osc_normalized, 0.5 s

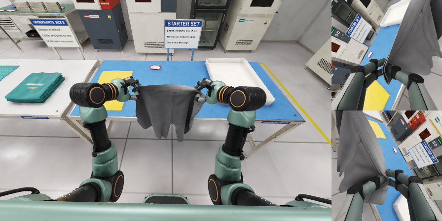R 558 -136 349, 76 37 -54, 65 -41 64, 0, tips 0 -10 143, 12 5 143, -12 6 144. L 557 136 353, 75 -38 -54, -66 -40 -63, 0, tips 0 5 142, 12 -8 145, -12 -7 145. Base. Head 1 51. Camera 129 1 732, 62 1 -78, 2 -100 0

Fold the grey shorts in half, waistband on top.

[-0.001, 0.000, -0.060, 0.000, 0.000, 0.000, 1.00, 0.000, 0.000, 0.000, 0.000, 0.000, 0.000, 0.000, 0.000, 0.000, 0.003, -0.003, -0.060, 0.000, 0.000, 0.000, 1.00, 0.000, 0.000, 0.000, 0.000, 0.000, 0.000, 0.000, 0.000, 0.000, 0.000, 0.000, 0.000, 0.000, 0.000]
